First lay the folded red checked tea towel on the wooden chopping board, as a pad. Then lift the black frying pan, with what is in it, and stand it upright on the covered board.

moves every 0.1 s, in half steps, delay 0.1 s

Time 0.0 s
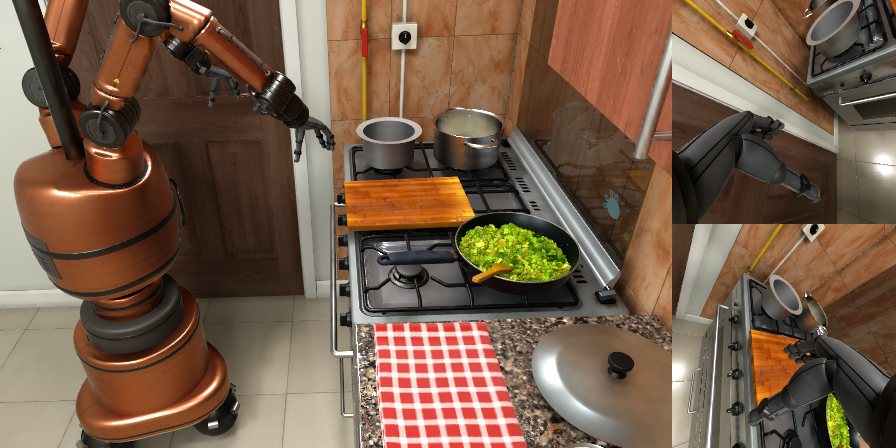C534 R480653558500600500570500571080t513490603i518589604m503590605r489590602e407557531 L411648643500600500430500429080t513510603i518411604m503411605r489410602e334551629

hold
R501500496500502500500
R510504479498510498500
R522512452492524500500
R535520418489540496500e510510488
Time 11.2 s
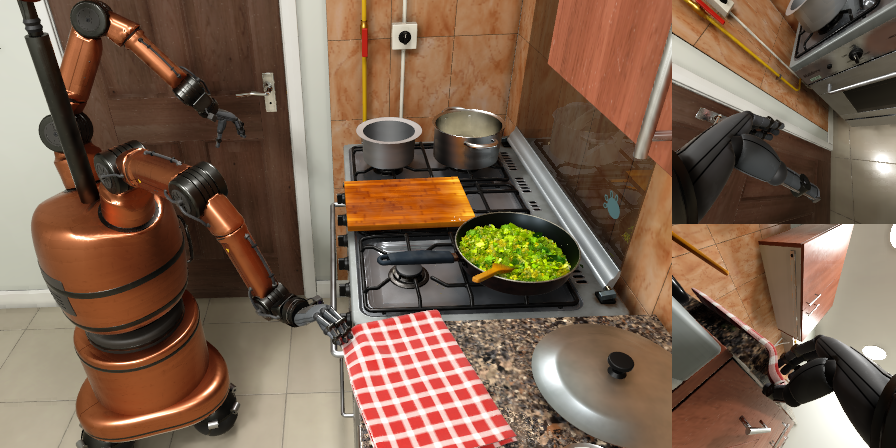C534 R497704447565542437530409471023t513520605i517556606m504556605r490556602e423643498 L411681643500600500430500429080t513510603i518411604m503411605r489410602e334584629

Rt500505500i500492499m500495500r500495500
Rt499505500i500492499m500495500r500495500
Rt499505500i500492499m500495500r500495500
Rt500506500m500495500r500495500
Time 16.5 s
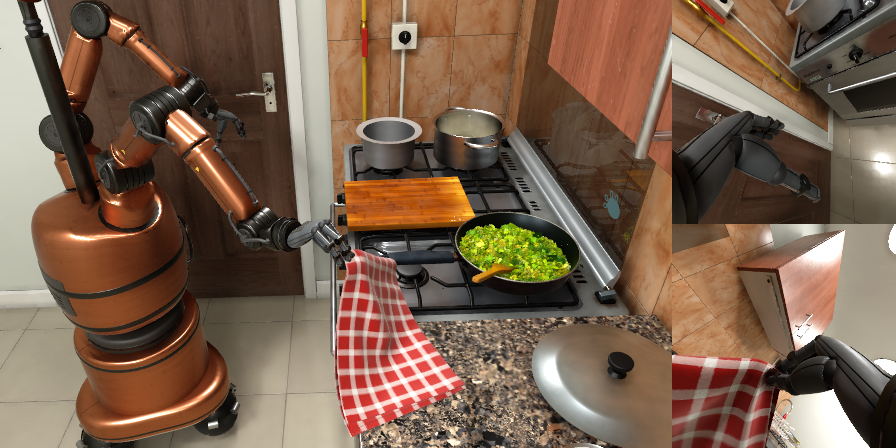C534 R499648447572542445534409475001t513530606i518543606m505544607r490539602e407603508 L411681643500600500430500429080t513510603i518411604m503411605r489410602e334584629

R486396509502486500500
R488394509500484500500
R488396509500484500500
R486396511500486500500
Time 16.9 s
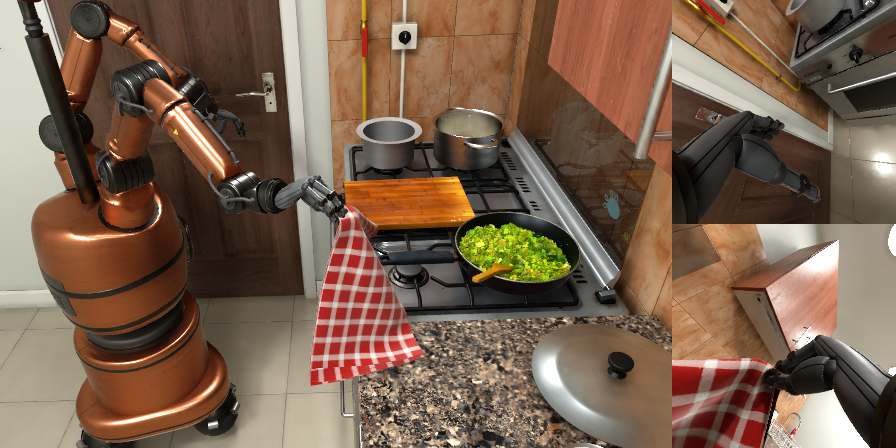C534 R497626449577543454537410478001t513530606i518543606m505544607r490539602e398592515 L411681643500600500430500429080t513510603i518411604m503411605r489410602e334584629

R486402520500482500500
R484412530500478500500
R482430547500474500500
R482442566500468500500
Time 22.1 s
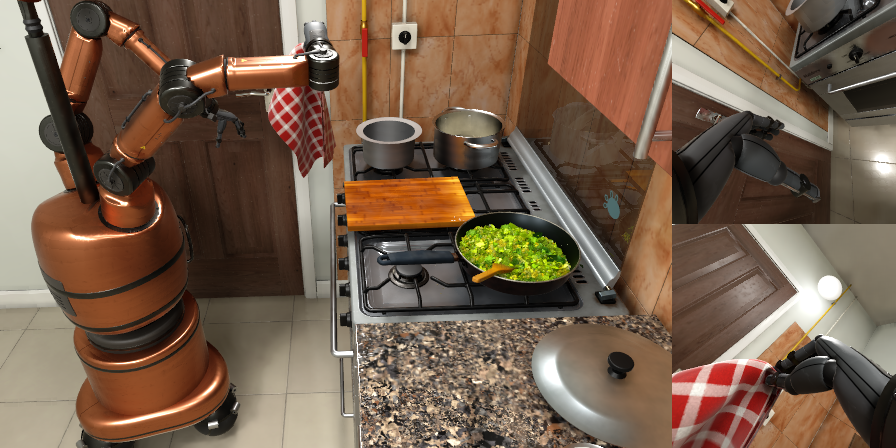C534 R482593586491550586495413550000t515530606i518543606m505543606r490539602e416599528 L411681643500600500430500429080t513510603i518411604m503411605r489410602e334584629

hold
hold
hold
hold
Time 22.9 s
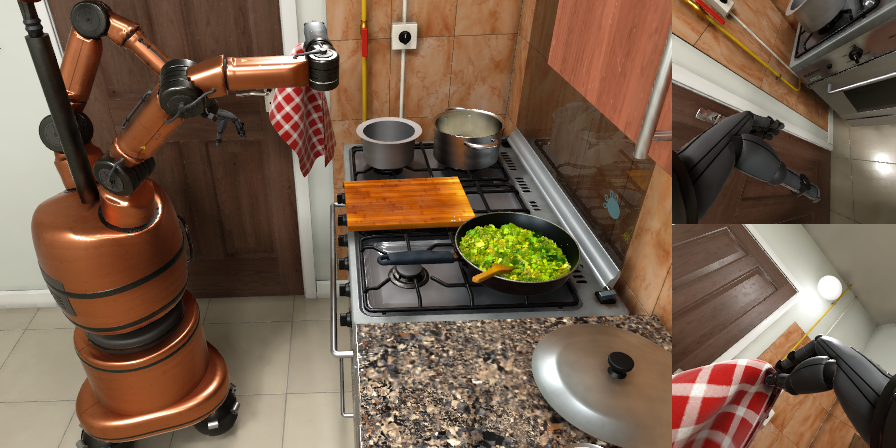C534 R482593586491550586495413550000t515530606i518543606m505543606r490539602e416599528 L411681643500600500430500429080t513510603i518411604m503411605r489410602e334584629

hold
hold
hold
hold
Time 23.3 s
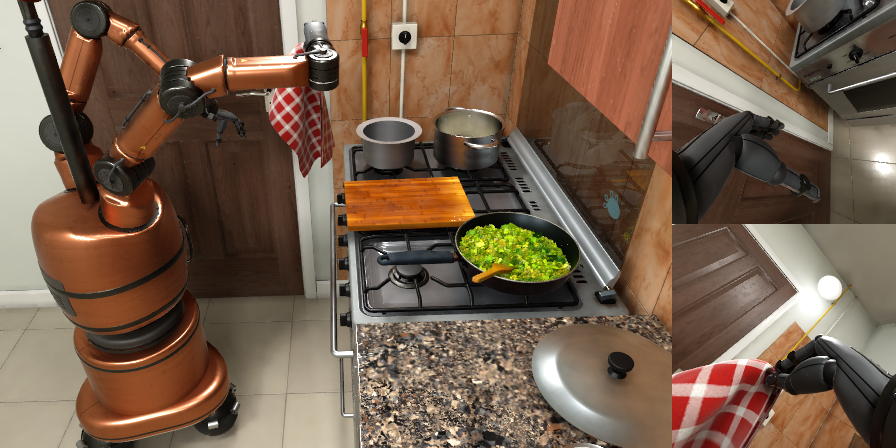C534 R482593586491550586495413550000t515530606i518543606m505543606r490539602e416599528 L411681643500600500430500429080t513510603i518411604m503411605r489410602e334584629

hold
hold
hold
hold
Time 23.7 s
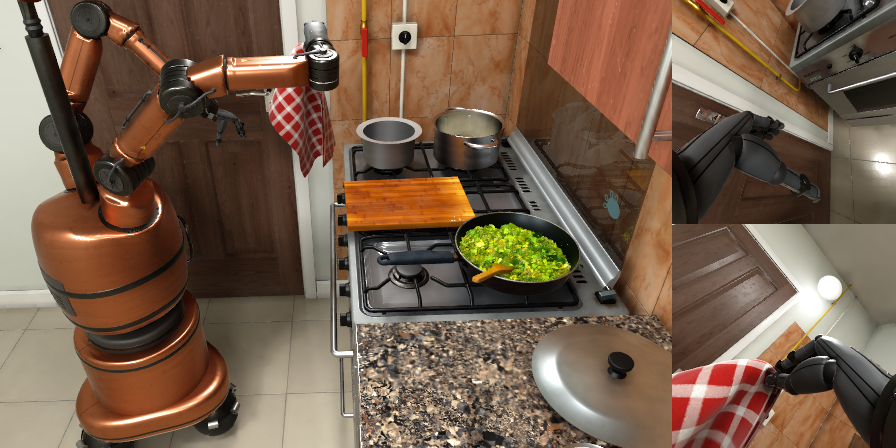C534 R482593586491550586495413550000t515530606i518543606m505543606r490539602e416599528 L411681643500600500430500429080t513510603i518411604m503411605r489410602e334584629

hold
hold
hold
hold
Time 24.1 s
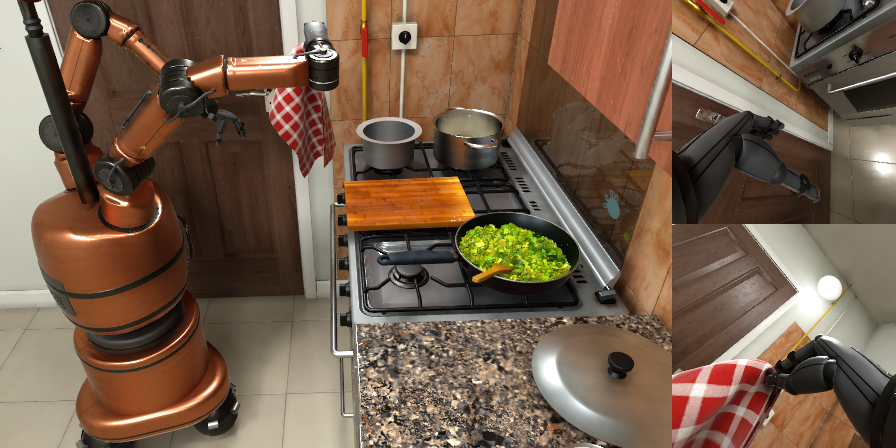C534 R482593586491550586495413550000t515530606i518543606m505543606r490539602e416599528 L411681643500600500430500429080t513510603i518411604m503411605r489410602e334584629

hold
hold
hold
hold
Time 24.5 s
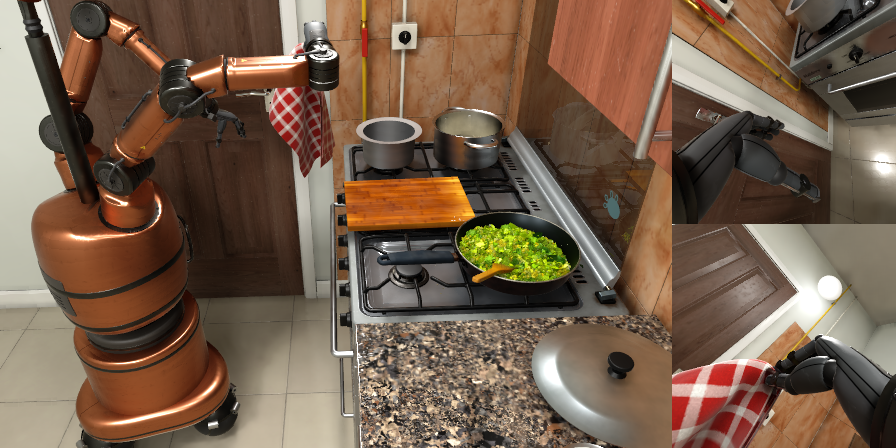C534 R482593586491550586495413550000t515530606i518543606m505543606r490539602e416599528 L411681643500600500430500429080t513510603i518411604m503411605r489410602e334584629

hold
hold
hold
hold
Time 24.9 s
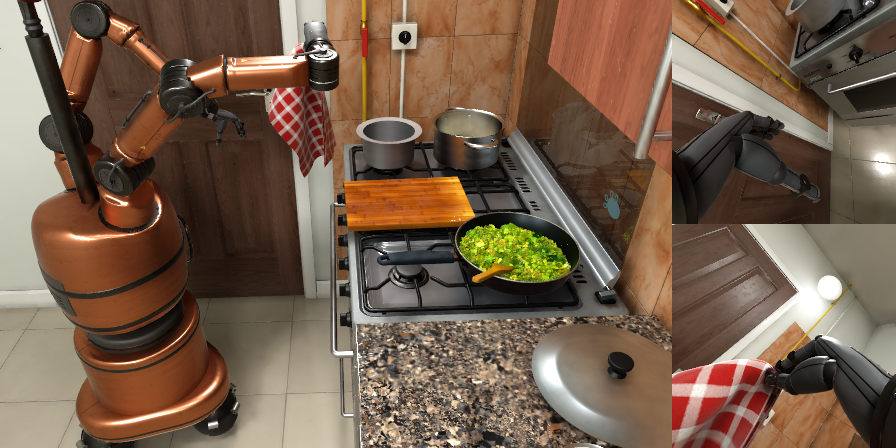C534 R482593586491550586495413550000t515530606i518543606m505543606r490539602e416599528 L411681643500600500430500429080t513510603i518411604m503411605r489410602e334584629

hold
hold
hold
hold
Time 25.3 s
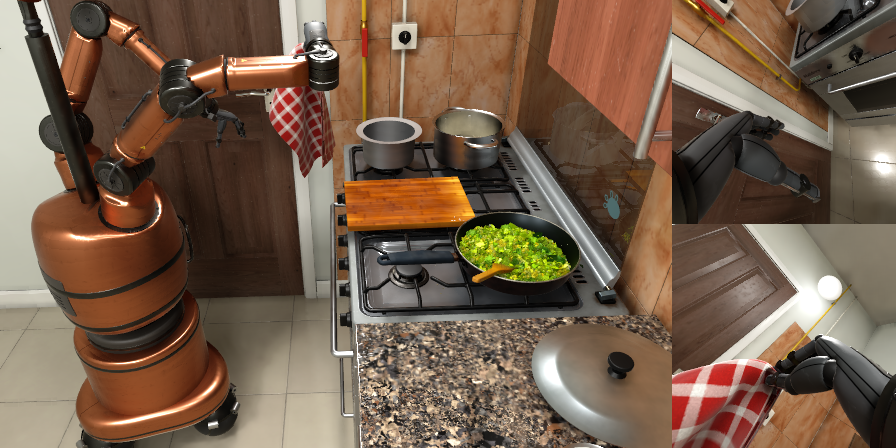C534 R482593586491550586495413550000t515530606i518543606m505543606r490539602e416599528 L411681643500600500430500429080t513510603i518411604m503411605r489410602e334584629

hold
L506504490493500497500t500496501i500505501m500505500r500505500
L516508480486502493500
L526510470477502489500t500496501i500505501m500505500r500505500
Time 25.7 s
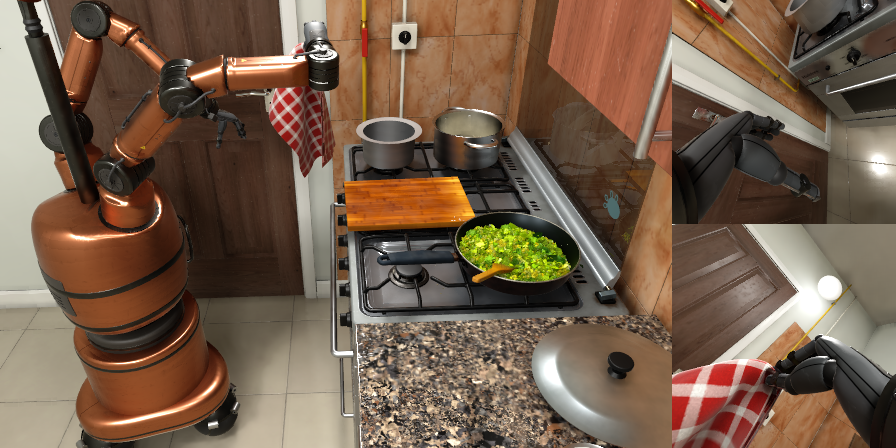C534 R482593586491550586495413550000t515530606i518543606m505543606r490539602e416599528 L412681642501600497430499429080t513509604i518414605m503413605r489412602e335584629

L534512462470502486500t500494501m500501500r500503500
L536510457468502487500t500486502i500507501m500502500
L536506457466502485500t500495501i500502500
L534502460466500485500t500502499i500499499
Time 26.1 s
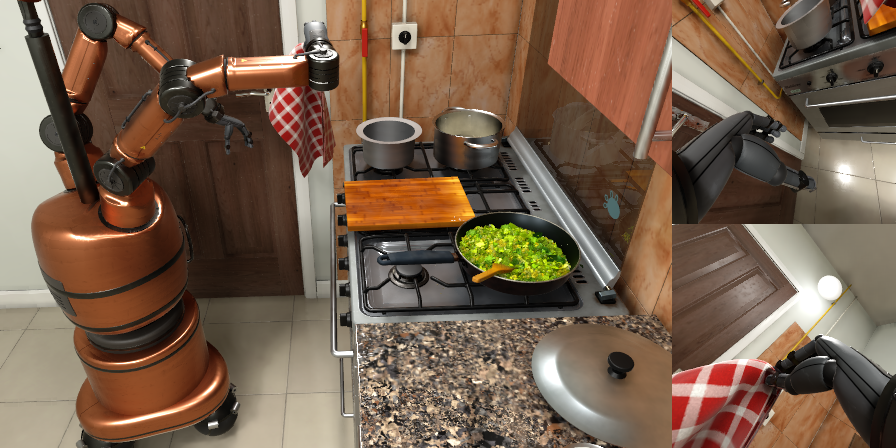C534 R482593586491550586495413550000t515530606i518543606m505543606r490539602e416599528 L419683633510596476428491431069t513499606i518420606m503416605r490416602e337586631

L532500460466500485500i500496499
L532496460466502487500t500505499
L531492462466500487500
L529488465466500485500
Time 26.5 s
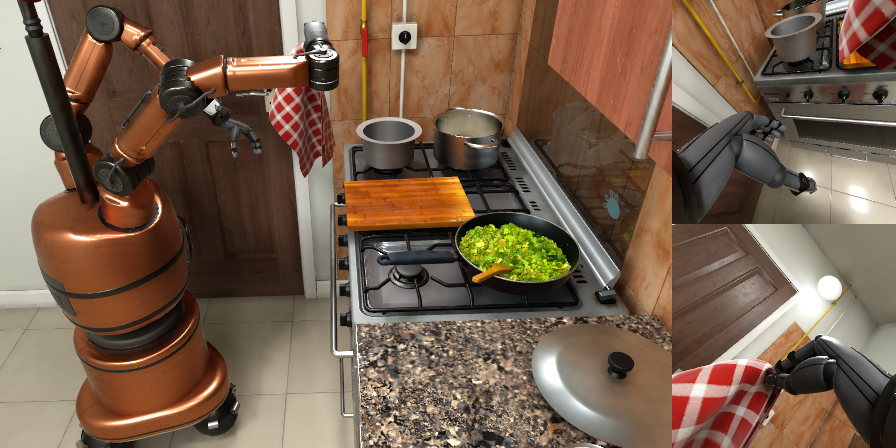C534 R482593586491550586495413550000t515530606i518543606m505543606r490539602e416599528 L426683624519588455427482435074t513503604i518417605m503417605r490416602e340588634

L529484465468500485500
L528482467468500487500
L526480470466500487500
L525476474466500487500
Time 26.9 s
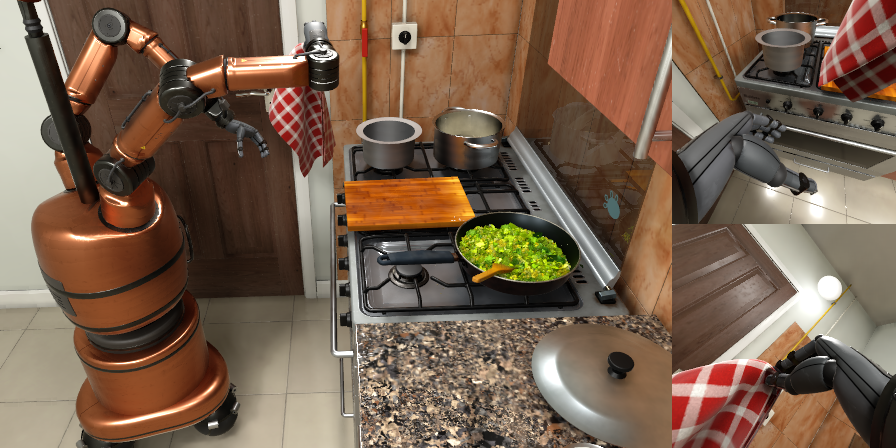C534 R482593586491550586495413549000t515530606i518543606m505543606r490539602e416599528 L433679615528570434424473441075t513504605i518417605m503417605r490416602e343591638

Ri497476487 L525472476466498485500e509516521
L524472478466498485500e509514514
L522470479466500487500e508516519
L521466485466500487500
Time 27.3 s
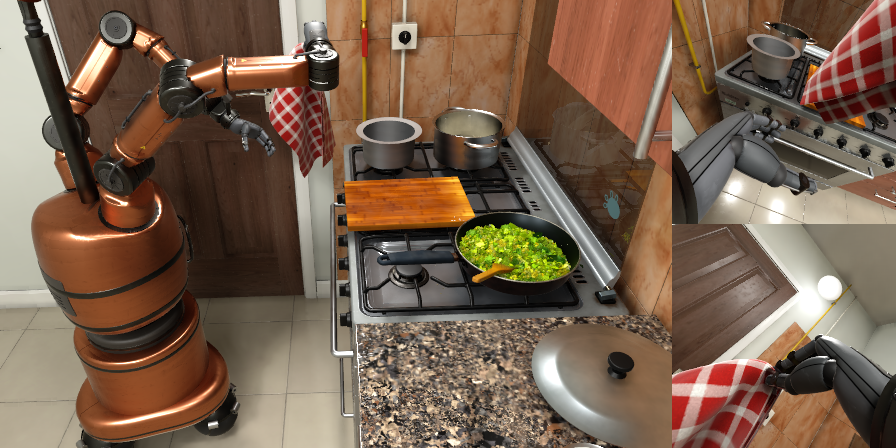C534 R482593586491550586495413549000t515530606i518543606m505543606r490539602e416599528 L439673610534548419422467447075t513504605i518417605m503417605r490417602e344595644

L520462489466500487500
L518460490466498485500
L517460492468498485500
L516460497468500485500
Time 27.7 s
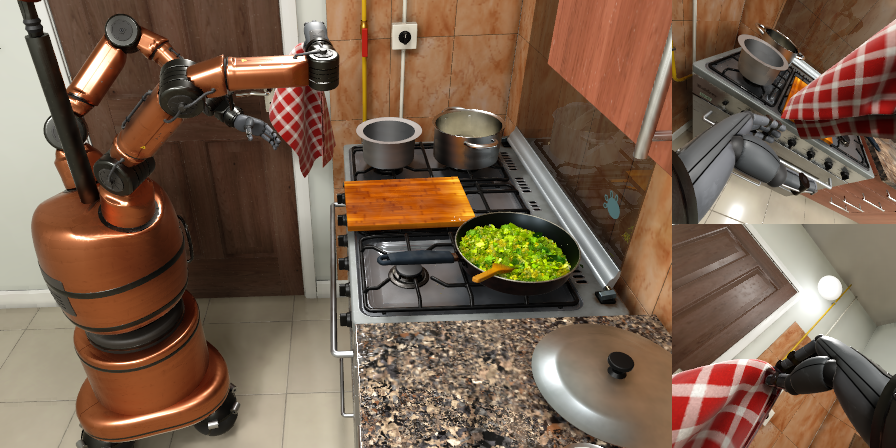C534 R482593586491550586495413550000t515530606i518543606m505543606r490539602e416599528 L443664607538523410418463456075t513504605i518417605m503417605r490417602e345599649

L515458501466500487500
L512456506466500487500
L510454508468498485500
L508454510468498485500
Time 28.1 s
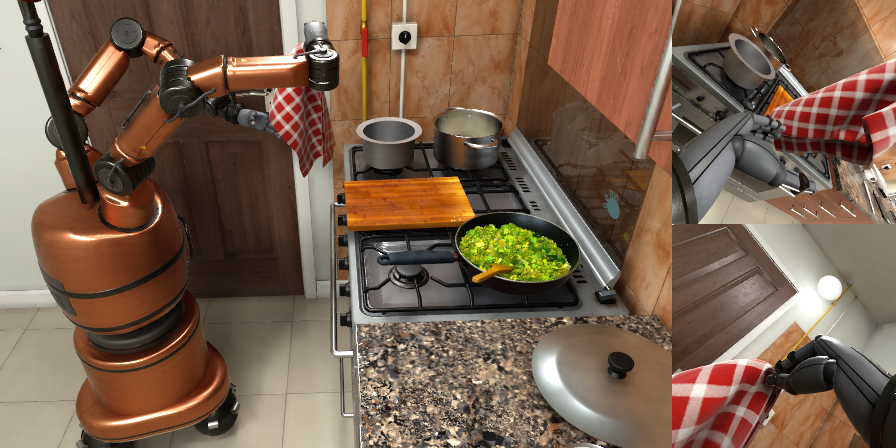C534 R482593586491550586495413550000t515530606i518543606m505543606r490539602e416599528 L446654607539496408414462465075t513504605i518417605m503417605r490417602e346603654

L507454513467500483500
L504454520467500483500e503518516
L503454524470500484500
L502462518475500487500
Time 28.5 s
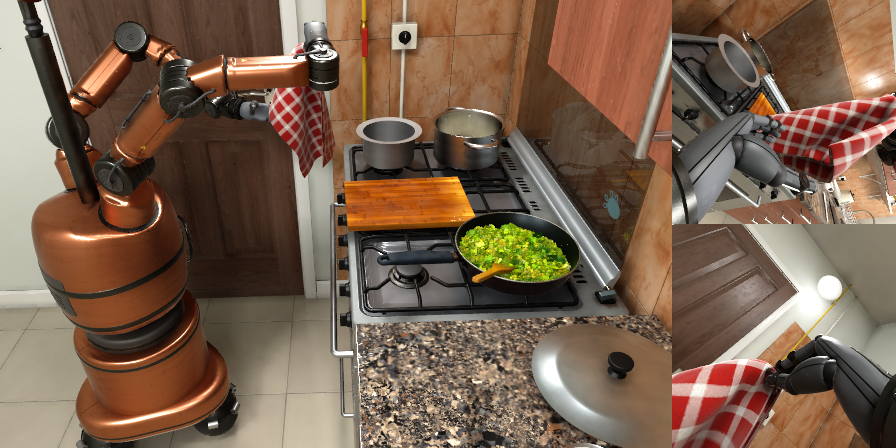C534 R482593586491550586495413550000t515530606i518543606m505543606r490539602e416599528 L448645610538473412411465472075t513504605i518417605m503417605r490417602e346607658

L499474515481500490500
L498486509490500494500
hold
hold
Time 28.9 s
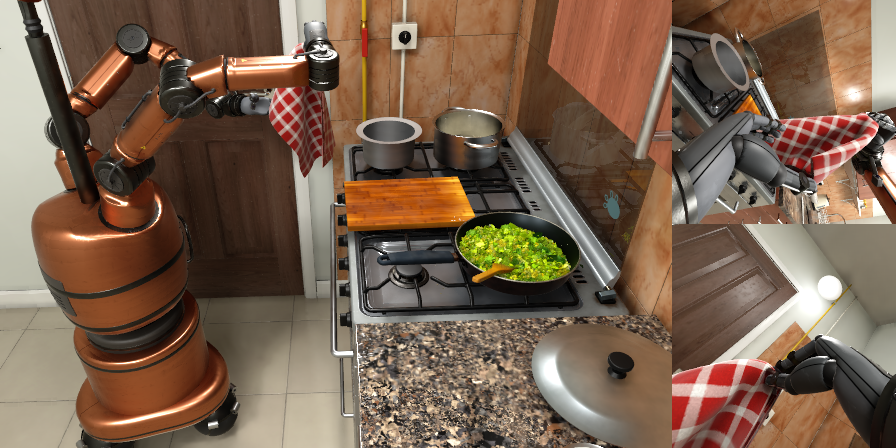C534 R482593586491550586495413550000t515530606i518543606m505543606r490539602e416599528 L448638613535458416408468477075t513504605i518417605m503417605r490417602e347609660

hold
L506496488t500497501i500503501m500501500r500502500
L511490475498504498500t500490501i500507501m500503500r500504500
L514484462497506497500t500495501i500504501m500501500r500504500
L515482456499506496500t500486501i500508501m500504500r500505500
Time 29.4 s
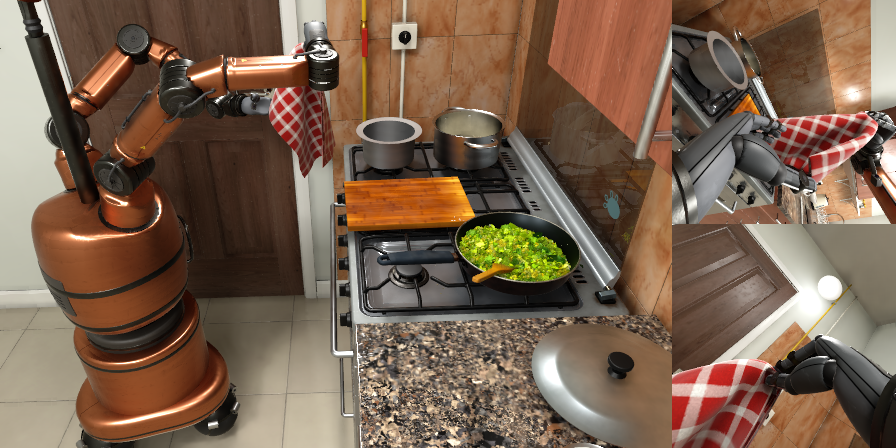C534 R482593586491550586495413550000t515530606i518543606m505543606r490539602e416599528 L449637611534458416408468478070t513502605i518419606m503418605r490418602e348610659

L516480453499506496500t500501499i500502499m500505500r500504500
L518480453499508494500i500501499r500505500
L520480452499508494500t500504498i500500499m500505500r500504500
L519482455499508496500t500500499i500504500m500505500r500505500
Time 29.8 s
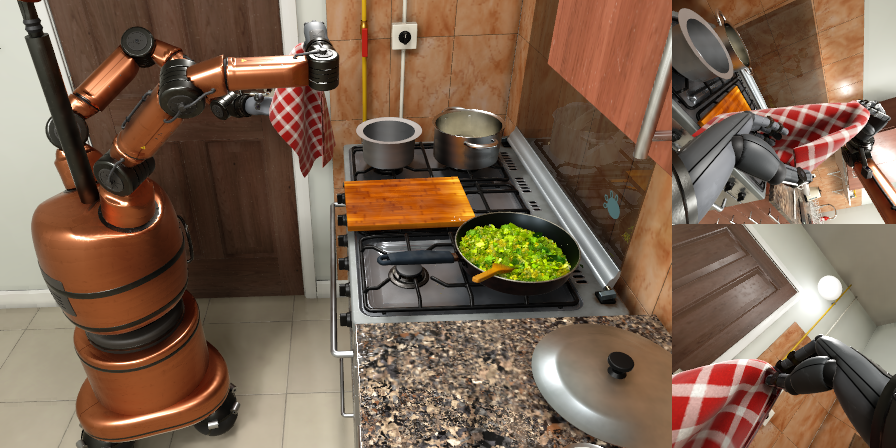C534 R482593586491550586495413550000t515530606i518543606m505543606r490539602e416599528 L452633601528456415406471484059t513496605i518425606m503423605r490424602e352611656

L514484462499506496500t500497500m500505500
L510486471500504498500t500496500i500502500m500501500
L505492485t500486500i500506500m500503500
L501498494t500497500i500501500m500501500
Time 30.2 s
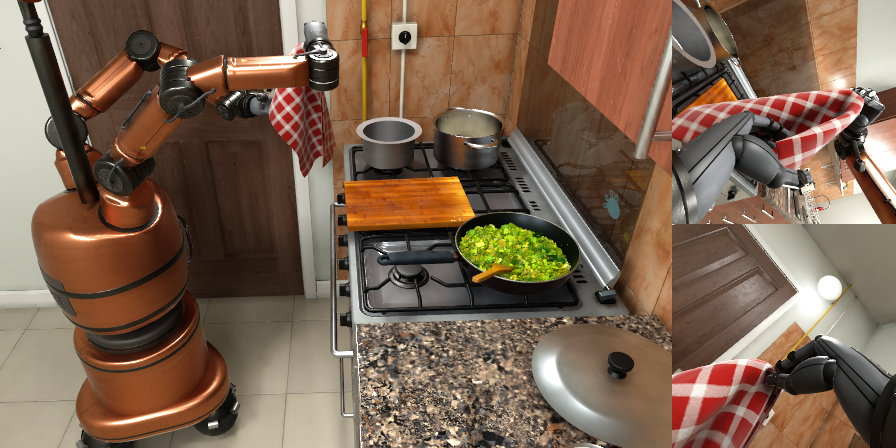C534 R482593586491550586495413550000t515530606i518543606m505543606r490539602e416599528 L456630593523454414404474488055t513495605i518428606m504428605r490428602e357612652

Lt500489500i500507500m500505500
Lt500497500m500505500r500505500
Lm500505500
Lt500497500i500505500m500505500r500505500
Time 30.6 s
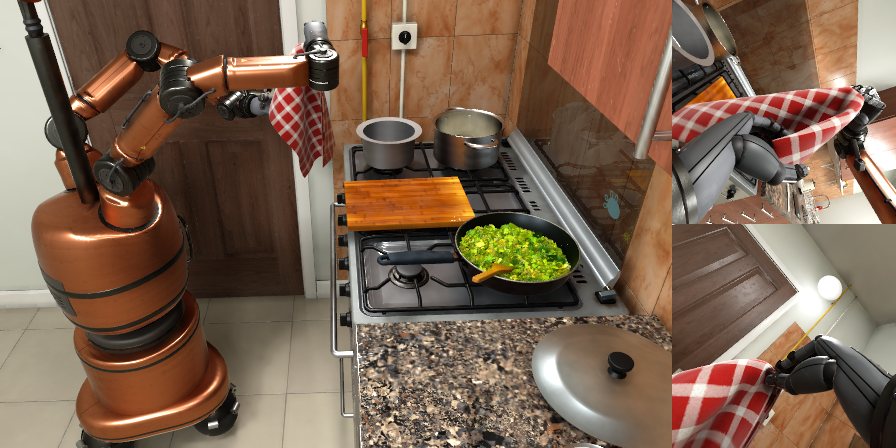C534 R482593586491550586495413550000t515530606i518543606m505543606r490539602e416599528 L456630592523455414404473488040t513485605i518433606m504431605r490429602e357612651

Lt500496500i500505500m500505500r500505500
Li500505500m500505500r500505500
Lt500496500i500506500m500505500r500505500
Lt500496500i500506500m500505500r500505500
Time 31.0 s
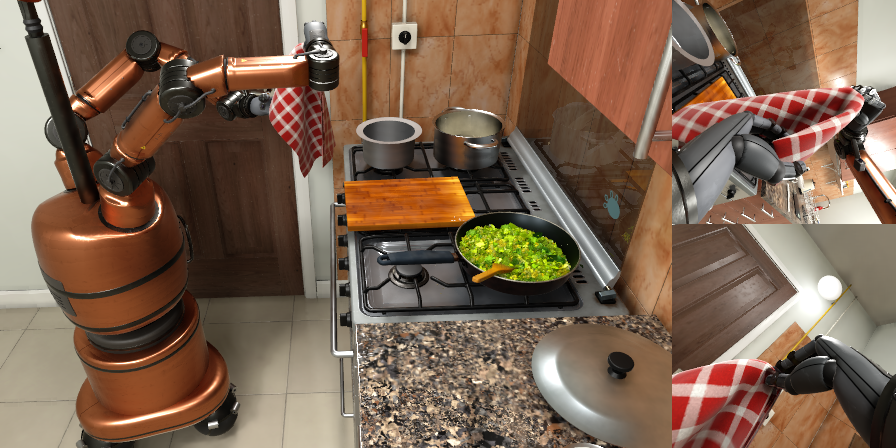C534 R482593586491550586495413550000t515530606i518543606m505543606r490539602e416599528 L456630592523455414404473488031t513482605i518439606m504437605r490436602e357612651

Lt500496500i500506500m500505500r500505500
Lt500495500i500506500m500505500r500505500
Lt500495500i500506500m500505500r500505500
Lt500495500i500506500m500505500r500505500
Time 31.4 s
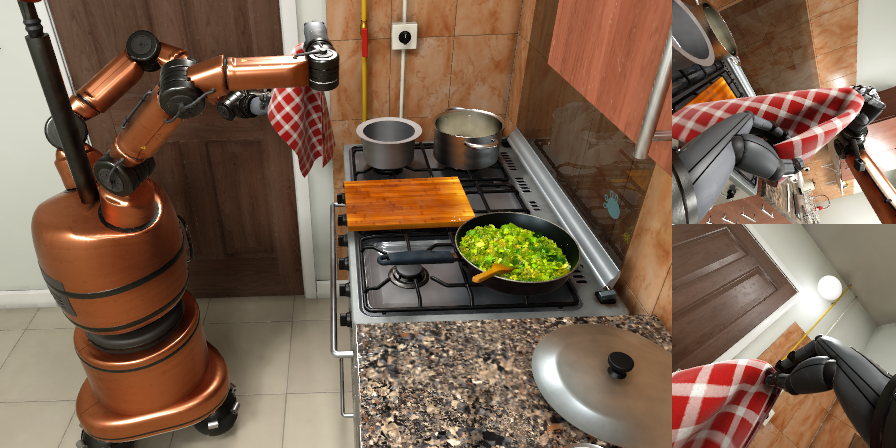C534 R482593586491550586495413550000t515530606i518543606m505543606r490539602e416599528 L456630592523455414404473488021t513478605i518446606m504443605r490442602e357612651

Lt500495500i500506500m500505500r500505500
Lt500495500i500506500m500505500r500505500
Lt499495500i500507500m500505500r500505500
Lt499495500i500507499m500505500r500505500
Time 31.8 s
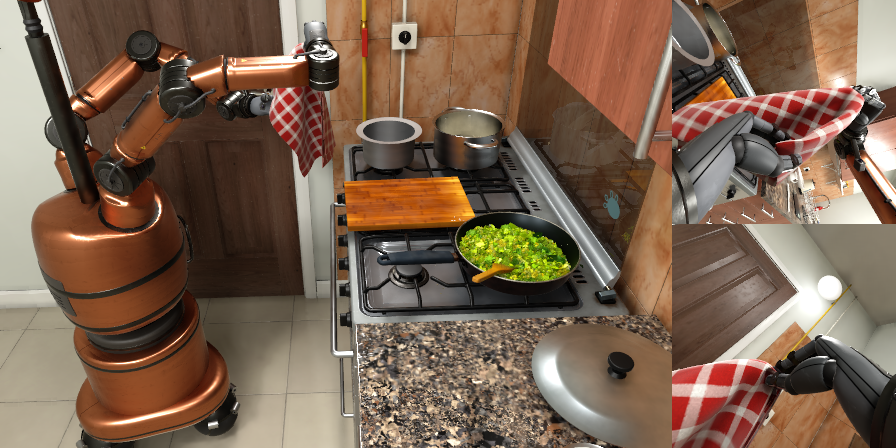C534 R482593586491550586495413550000t515530606i518543606m505543606r490539602e416599528 L456630592523455414404473488008t513472605i518453606m504449605r490448602e357612651

Lt500494500i500507499m500505500r500505500
Lt500493499i500506498m500505500r500505500
Lt500491499i500506498m500506500r500505500
Lt500495498i500503499m500506499r500506500
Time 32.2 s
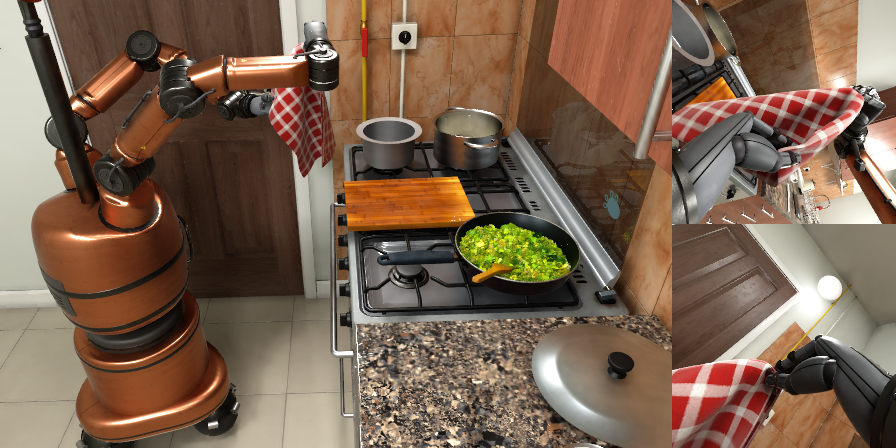C534 R482593586491550586495413550000t515530606i518543606m505543606r490539602e416599528 L456630592523455414404473488002t512471606i518457606m504454606r490453602e357612651

Lm500506499r500506500
Lt501485496i499507498m500504498r500506499
Lt503471489i498514494m500506496
Lt505460481i497520490m501509494
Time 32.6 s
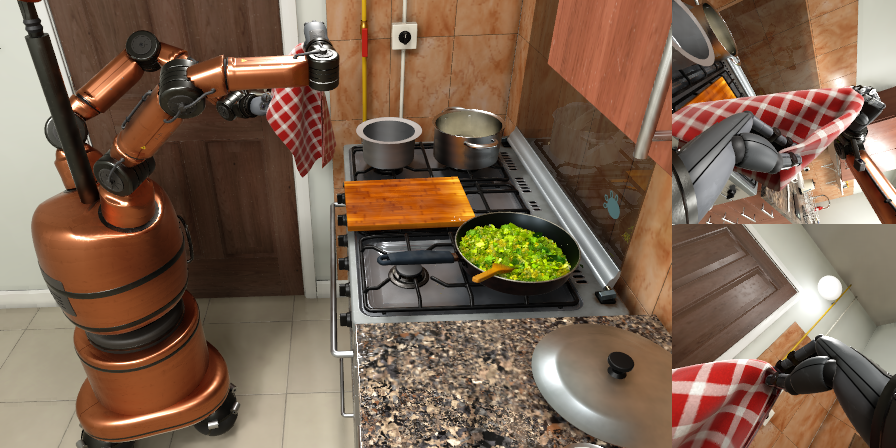C534 R482593586491550586495413550000t515530606i518543606m505543606r490539602e416599528 L456630592523455414404473488001t512472606i518458605m503458606r489459603e357612651

Lt506459477i496523487m501511493
hold
hold
hold
